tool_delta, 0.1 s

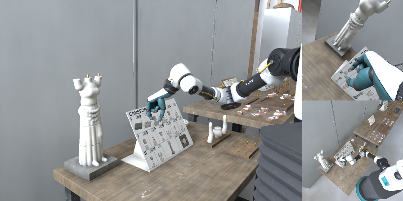R 24 314 1029, 0 100 0, -90 0 45, 13, tips 15 27 124, 16 67 125, 6 44 74, -10 40 66, -22 40 59. Base. Camera 585, 0 22 97, 100 -1 0

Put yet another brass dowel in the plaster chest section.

R501501500500500500499t500500500i500500500m500500500r500500500l500500500 B452501432
